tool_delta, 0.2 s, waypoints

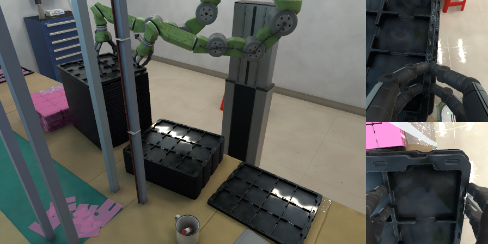R -459 506 1566, 0 100 0, 73 0 69, 115, tips 18 -66 148, 18 65 147, -18 65 147, -18 -66 147. L -243 497 1416, -42 82 38, 67 0 74, 0, tips 18 8 146, 18 -5 146, -18 -13 146, -18 13 146. Camera 909, 0 53 85, 100 1 0

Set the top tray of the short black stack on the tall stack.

R508510519500500500486t500534502i500445498m500445498r500555498 L495511519500500500500t500497499i500504498m500506498r500495498
